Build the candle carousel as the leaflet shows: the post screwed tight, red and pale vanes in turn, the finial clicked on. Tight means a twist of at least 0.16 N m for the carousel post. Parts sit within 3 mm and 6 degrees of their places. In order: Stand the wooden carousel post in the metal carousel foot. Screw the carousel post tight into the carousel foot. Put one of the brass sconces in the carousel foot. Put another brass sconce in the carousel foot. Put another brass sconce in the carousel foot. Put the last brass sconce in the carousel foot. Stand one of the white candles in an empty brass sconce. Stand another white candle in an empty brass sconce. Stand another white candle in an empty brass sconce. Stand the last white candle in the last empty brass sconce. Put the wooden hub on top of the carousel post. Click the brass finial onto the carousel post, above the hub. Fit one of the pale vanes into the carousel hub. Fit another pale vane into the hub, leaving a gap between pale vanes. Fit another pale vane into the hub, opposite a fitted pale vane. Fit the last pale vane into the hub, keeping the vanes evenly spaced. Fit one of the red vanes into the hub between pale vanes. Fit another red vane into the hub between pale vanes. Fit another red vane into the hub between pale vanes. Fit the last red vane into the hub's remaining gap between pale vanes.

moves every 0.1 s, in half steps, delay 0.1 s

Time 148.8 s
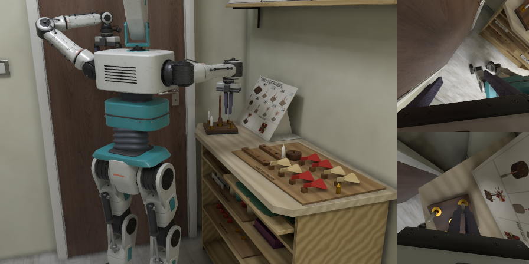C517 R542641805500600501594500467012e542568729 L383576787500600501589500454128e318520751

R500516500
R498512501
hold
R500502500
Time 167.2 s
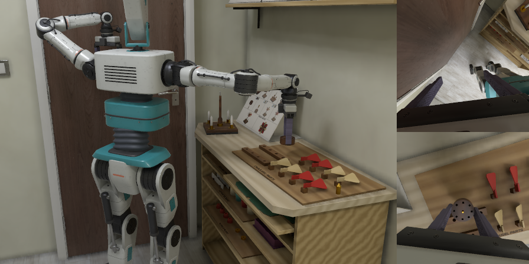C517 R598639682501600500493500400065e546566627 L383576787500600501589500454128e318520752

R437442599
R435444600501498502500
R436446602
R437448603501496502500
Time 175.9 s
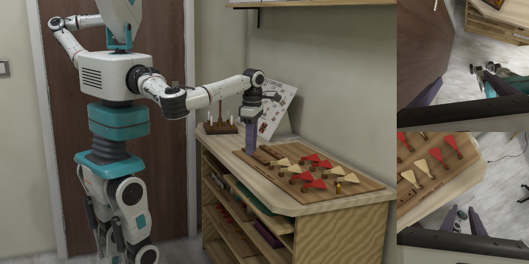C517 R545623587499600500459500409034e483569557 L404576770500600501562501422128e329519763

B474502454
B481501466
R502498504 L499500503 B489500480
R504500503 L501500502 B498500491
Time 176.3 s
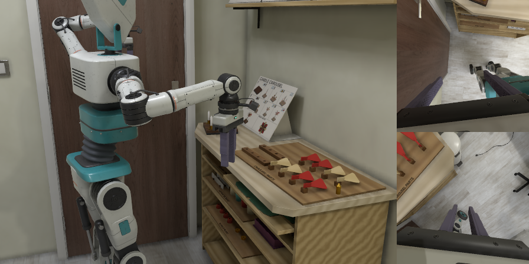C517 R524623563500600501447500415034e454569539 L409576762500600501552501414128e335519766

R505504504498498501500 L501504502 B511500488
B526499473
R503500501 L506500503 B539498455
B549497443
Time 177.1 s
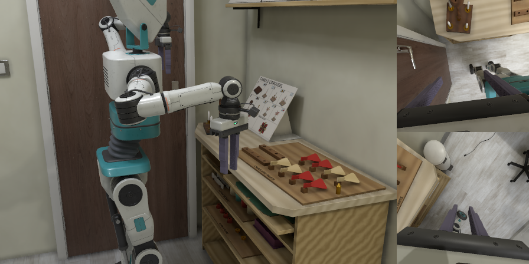C517 R525623546499600500427499432034e451569541 L467576769500600500527500404128e396519792

B528499468
R498500501 B513500485
R499502503 L492502502 B502500501
B499500515
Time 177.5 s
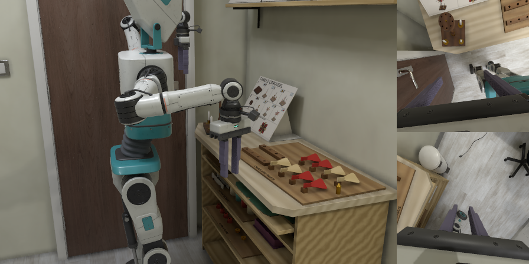C517 R525623543499600500423499436034e451569542 L481576769500600500521501402128e411519796

B501500527
R503498501500500500500 L503498501 B504500537
B506500547
R501498502 L498500501 B507500555
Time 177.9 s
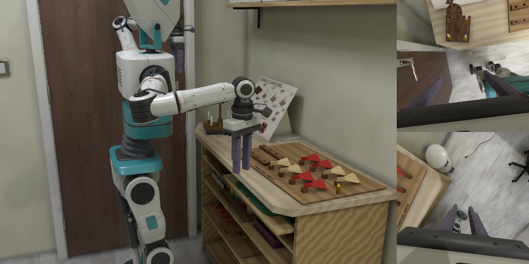C517 R538623552499600500429500429034e461569544 L472576773500600501530500405128e402520794

R501498502 B507500563
B507501569
B508501573
R500500500 L498500501 B508500576
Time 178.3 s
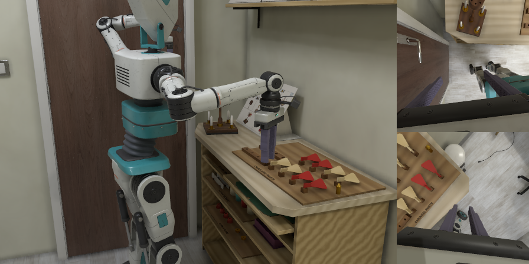C517 R563623576499600500445500417034e489569552 L454576779500600501548500412128e383520787

B508500577
B508501575
B508501572
B507500567
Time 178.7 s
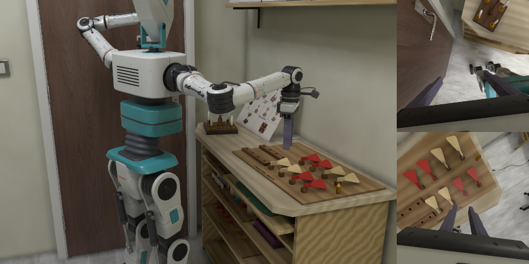C517 R586623610499600500466499406034e519569570 L433576783500600501567500426128e361520773

B506500561
B505500553
B504500543
L500500500 B504500533
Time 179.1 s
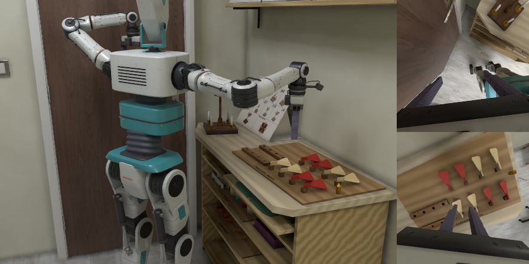C517 R598623642499600499484499401034e544569592 L415576781500600501580500440128e344520756

R499500498 L502500499 B503500522
B501500510
R500504496 L502502499
hold
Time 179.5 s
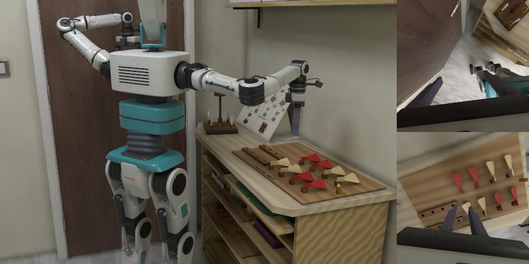C517 R600623649499600499488499401034e547569597 L411576781500600501583500444128e342520752

hold
hold
hold
hold
R507500483
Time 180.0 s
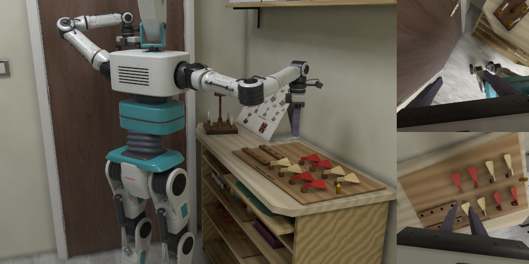C517 R600623648499600500488500401034e547569596 L411576780500600501583500444128e342520753

R513506461
R523516429
R535524400e472504481
R545526379e476506485
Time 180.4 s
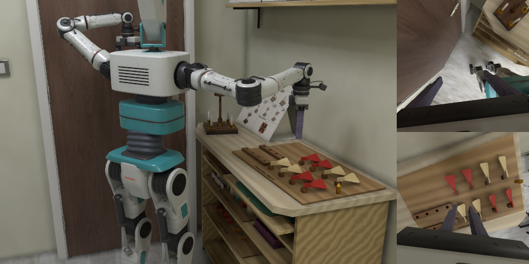C517 R603625639499600500488500401034e544569594 L411576781500600501583500444128e342520753

R550526372e485504492
R549524370e494498497
R544524370e502500504
R543526371e515500510
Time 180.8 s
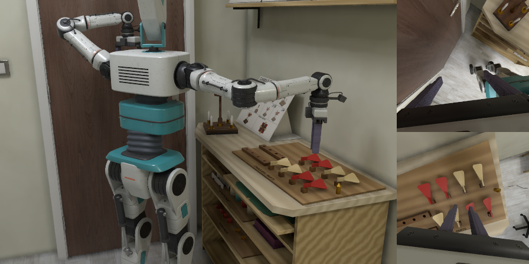C517 R613631612499600501488500401034e541570592 L411576780500600501583500444128e342520753

R541532376e526498520
R537538394e537500528
R531540418
R521536450
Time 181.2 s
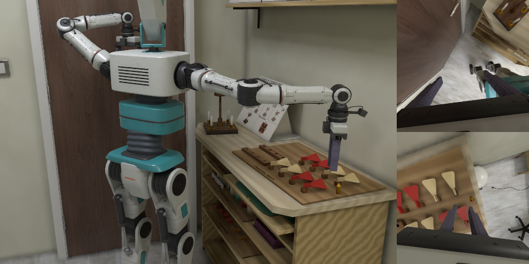C517 R622638586498600501488501401034e547570597 L411576780500600501583500444128e342520753

R511526478
R505514493
R504504498
R503500501499500498500
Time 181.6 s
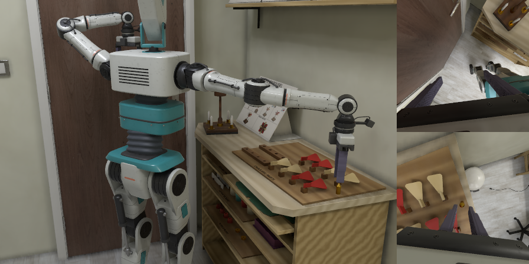C517 R624644578499600500488500401034e552570601 L411576780500600501583500444128e342520753

hold
hold
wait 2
R500502500
R500504500
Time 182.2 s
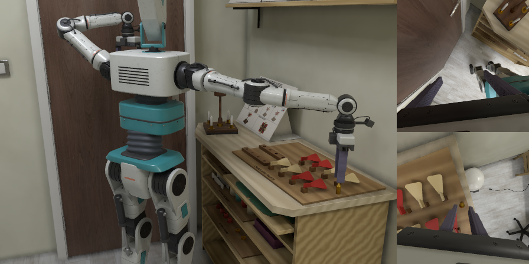C517 R625644579500600500488500401034e552570601 L411576780500600501583500444128e342520753

hold
hold
hold
R503510501
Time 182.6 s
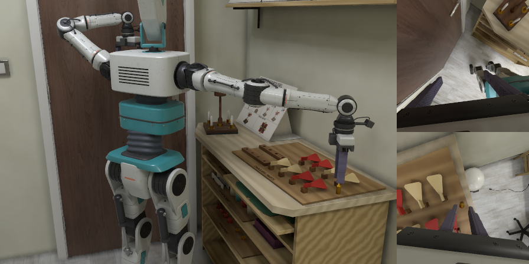C517 R625644579500600500488500401034e552571601 L411576780500600501583500444128e342520753

R505522504
R503530505
R503536505
R501532502
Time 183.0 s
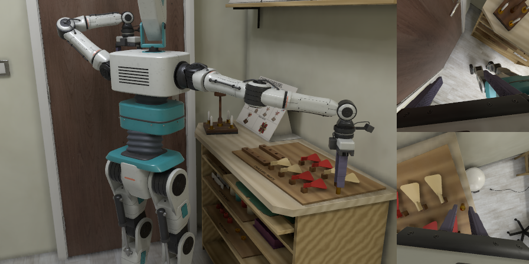C517 R625649579500600500488500401034e553572602 L411576780500600501583500444128e342520753

R502524499
R500516500
R500508500
hold
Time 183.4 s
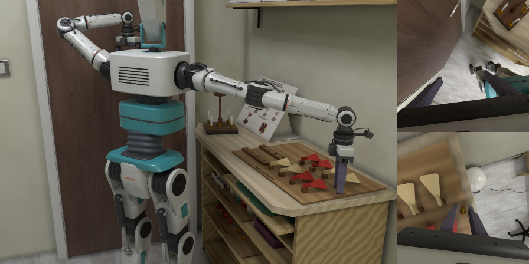C517 R625654579500600500488500401034e554573603 L411576780500600501583500444128e342520753

hold
R500500500500500500466
hold
hold
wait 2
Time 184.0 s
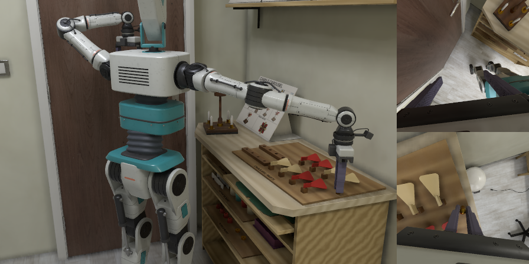C517 R625654579500600500488500401018e554573603 L411576780500600501583500444128e342520753

hold
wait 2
R500484500
R497468506
R486462530e469494471
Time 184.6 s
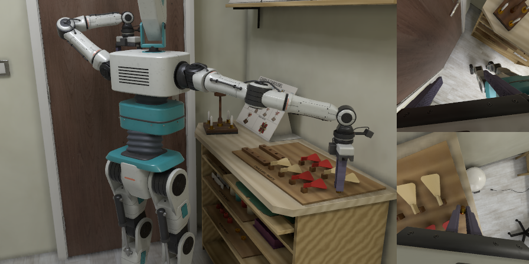C517 R625652580500600500488500401017e554573603 L411576780500600501583500444128e342520753

R474460554501500502500
R465462580
R455466599
R449470613e454502472
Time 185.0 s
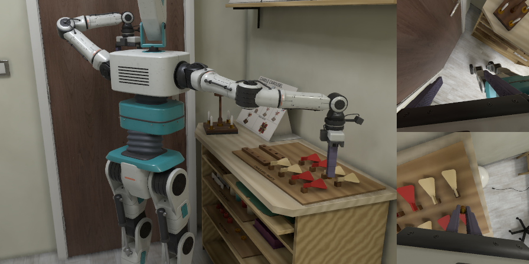C517 R619644593500600499488499401017e545571595 L411576780500600501583501444128e342520753

R444472620e466506482
R442474626e481502490
R441474628e494500497
R441474628e507500505
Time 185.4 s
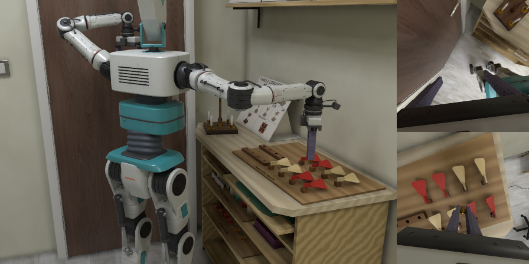C517 R605636623501600499488499401017e537571590 L411576780500600501583501444128e342520753

R444472629e522496511
R444472629e533496519
R445474627e545496528
R445472627e556490538
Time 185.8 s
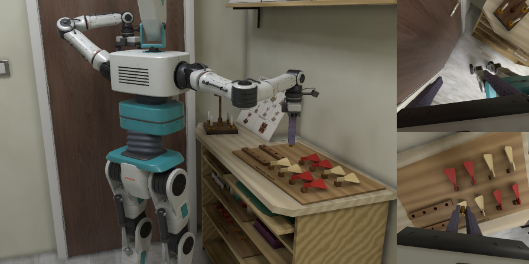C517 R593630650500600499488499401017e543570594 L411576780500600501583500444128e342520753

R445470627e564490548
R445470627e570488560
R446470628
R446470628
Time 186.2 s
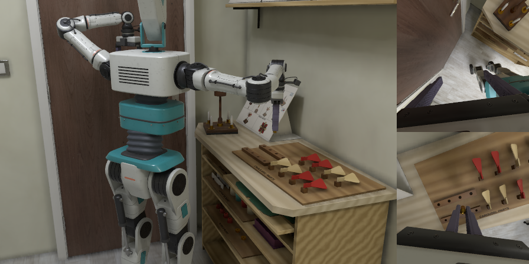C517 R581623678500600499488499401017e559567607 L411576780500600501583501444128e342520753

R445466627
R443464627
R442464630
R443464627e544462630
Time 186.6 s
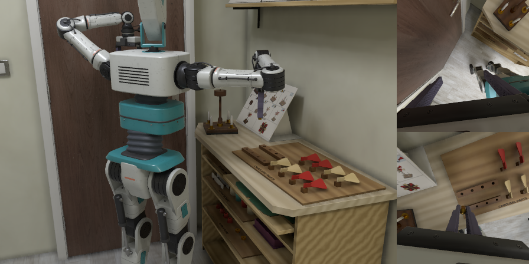C517 R570617702500600499488499401017e570562625 L411576780500600501583501444128e342520753

R447464623
R448464620502500499500
R445464622
R445464627
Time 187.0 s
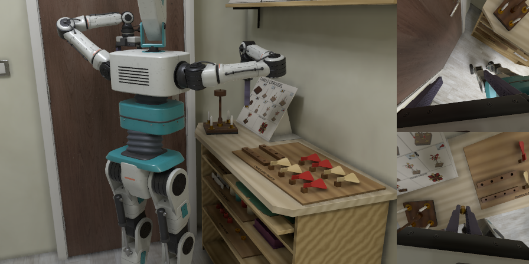C517 R557609729500600499488499401017e577554655 L411576780500600501583501444128e342520753

R448466627
R447466626e459464624
R446466624e447466618
R447464621
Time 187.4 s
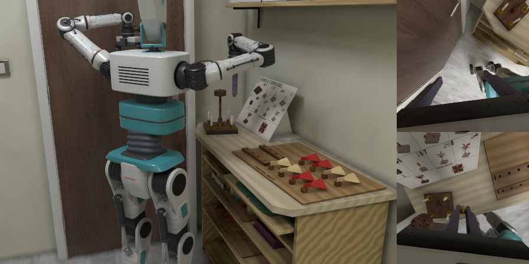C517 R545601757499600499488499401017e571547685 L411576780500600501583501444128e342520753

R446468619
R452474609
R461482593
R475494568
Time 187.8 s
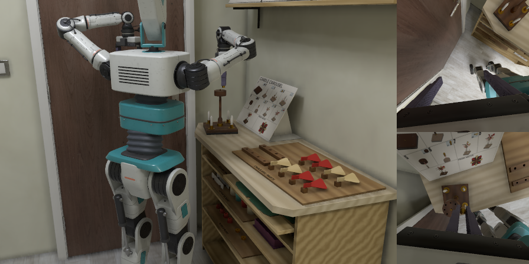C517 R532594783499600499488498401017e550542714 L411576781500600501583501444128e342520753

R488506541
R499508519
R502504508
R501500502
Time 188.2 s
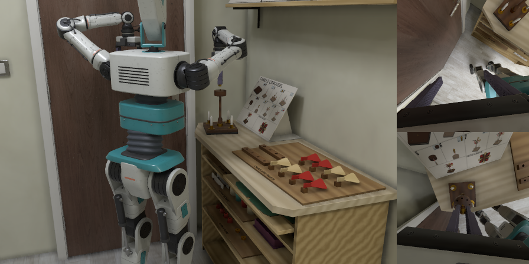C517 R530595789500600500488500401017e545543718 L411576780500600501583500444128e342520753

hold
hold
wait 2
R503498501
hold
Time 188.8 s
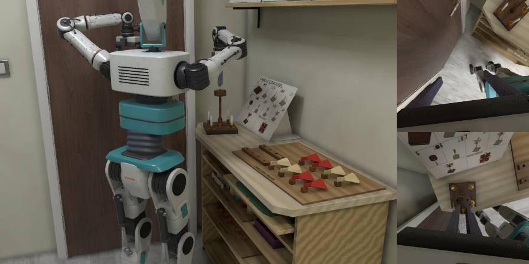C517 R530595789500600500488500401017e545543718 L411576780500600501583500444128e342520753

hold
R502502499
R502506499
R501510497
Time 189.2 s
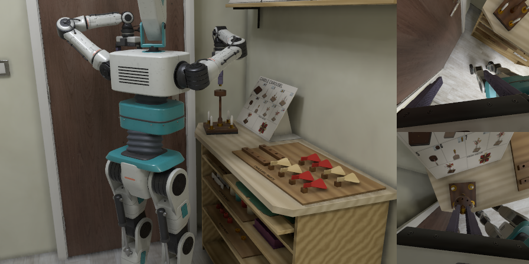C517 R530595789500600500488500401017e545543718 L411576780500600501583500444128e342520753

R501512497
R500510500
R501506502
hold
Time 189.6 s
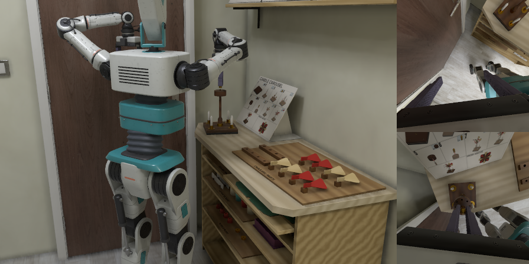C517 R530598789500600500488500401017e546544717 L411576780500600501583500444128e342520753

R500502500
hold
hold
R500502500
R498504501499500498500
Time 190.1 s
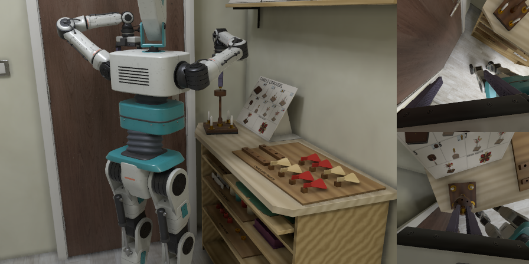C517 R530598789500600500488500401017e546544717 L411576780500600501583500444128e342520753

R500510500
R500514500
hold
hold
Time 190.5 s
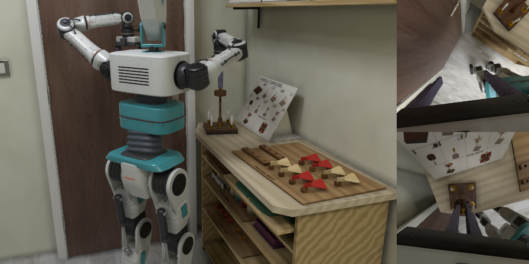C517 R530600789501600500488500401017e546545718 L411576780500600501583500444128e342520753

R500500500
hold
hold
R500504500
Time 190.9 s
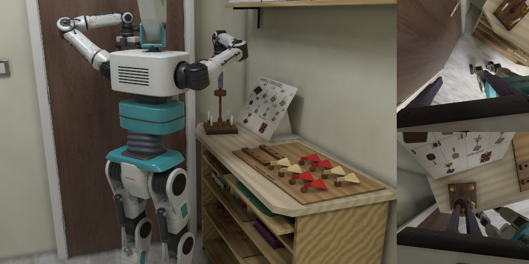C517 R530600789501600500488500401017e546545718 L411576780500600501583500444128e342520753

R500508500
R500508500
R502508499
hold
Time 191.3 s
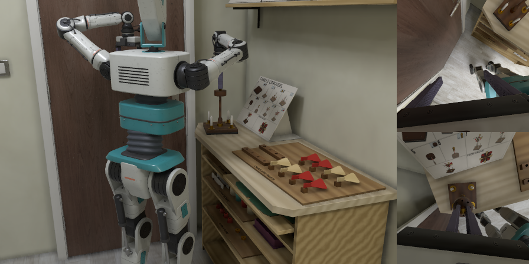C517 R530601789501600500488500401017e546545718 L411576780500600501583500444128e342520753

R502506499
R502502499
R502496499
R502492499
R500488500
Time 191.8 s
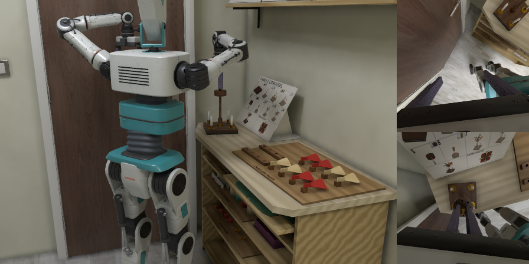C517 R530601789500600500488500401017e546545718 L411576781500600501583500444128e342520753

hold
hold
hold
R500504500
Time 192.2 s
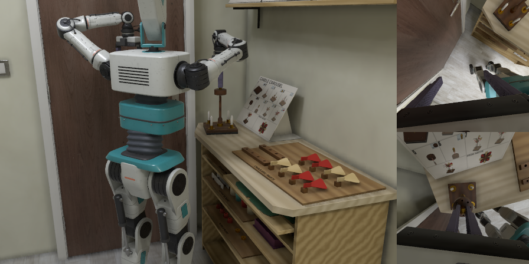C517 R530600789500600500488500401017e546545718 L411576780500600501583500444128e342520753

R500506500
R502506499
R502504499
R500504500
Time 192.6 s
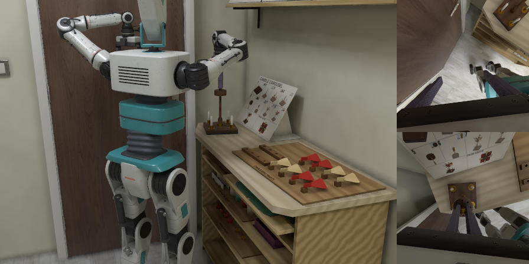C517 R530601789500600500488500401017e546545718 L411576780500600501583500444128e342520753

hold
hold
hold
R500498500500500500515
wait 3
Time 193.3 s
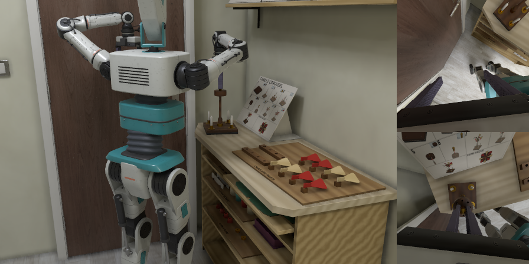C517 R530601789500600500488500401017e546545718 L411576780500600501583500444128e342520753

R500500500
hold
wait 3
R499484498
R499468498
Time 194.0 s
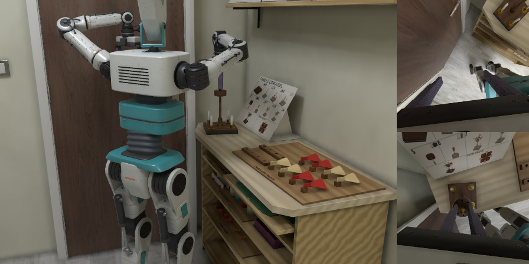C517 R530600789500600500488500401032e546545718 L411576780500600501583500444128e342520753

R499454498
R501450497
R504462486
R510480472500500500488
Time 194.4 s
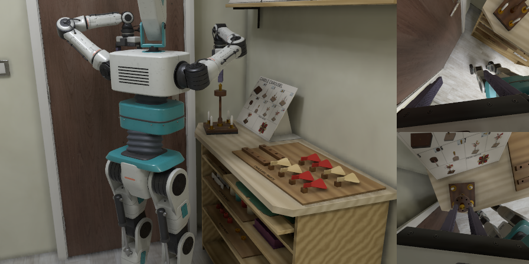C517 R531590788500600500488500401032e545540717 L411576781500600501583500444128e342520753

R522506439
R530528407498496501500
R533546387499492503500
R534556380497490504500
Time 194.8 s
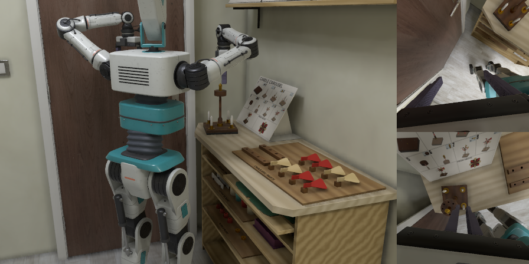C517 R536594773501600500491500400020e556541707 L411576780500600501583500444128e342520753

R536556377497488504500
R538550376497486504500
R539550373496486505500
R539554373496486505500
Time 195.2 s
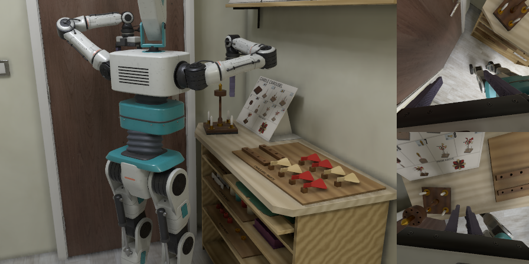C517 R545606743498600500501500400020e575551675 L411576780500600500583500444128e342520753

R539552373496486502500
R541548372496486502500
R538546371497488504500
R535544370497488504500
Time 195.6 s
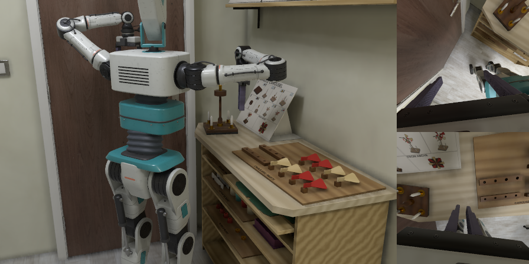C517 R554617715496600499511500401020e576559644 L411576780500600500583500444128e342520753

R534542369496486502500
R534542369496486502500
R537542369499486503500
R539542373499486503500e409520380
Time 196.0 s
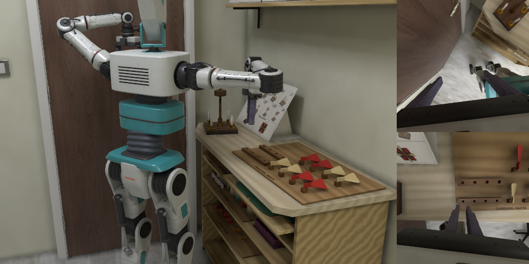C517 R561625690495600498520500402020e568564620 L411576780500600500583500444128e342520753

R540542375498488501500e406520400
R540540375498488501500e404514417
R539536373499486503500e405508432
R536534377499488503500e416502449
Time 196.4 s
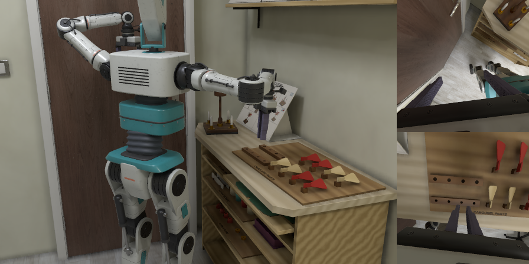C517 R570634662493600498530500404020e547568596 L411576780500600501583500444128e342520752

R531536393498492501500e432502466
R528536415497494499500e455502479
R519530447
R509522470
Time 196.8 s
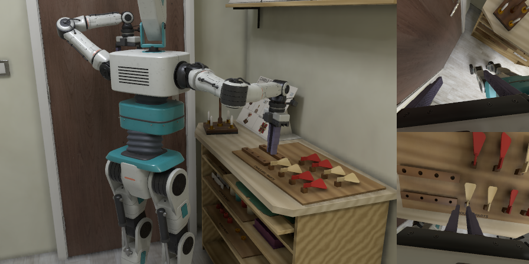C517 R577642641492600498535501406020e531568587 L411576780500600501583500444128e342520753

R503512489
hold
R501500502
hold
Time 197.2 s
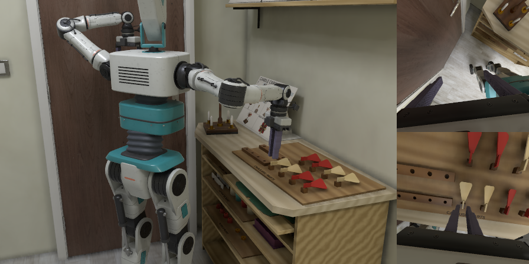C517 R577644639492600497535500406020e530568587 L411576780500600501583500444128e342520753

hold
R503502501
R503504501
R503506501
R503510501
